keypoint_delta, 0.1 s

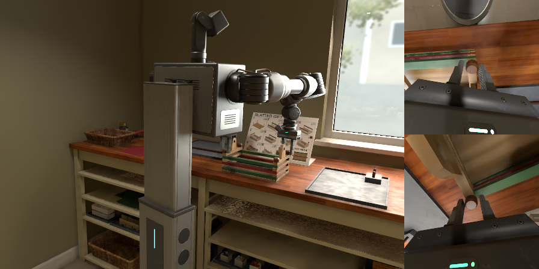R 462 397 1618, 0 100 0, -72 0 69, 35. L 134 395 1615, 0 100 0, -65 0 76, 35. Base. Camera 515, 1 19 98, 100 -3 0

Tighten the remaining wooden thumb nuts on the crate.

R499498500514500523487500476 L499500500485500477516500521 B500500500
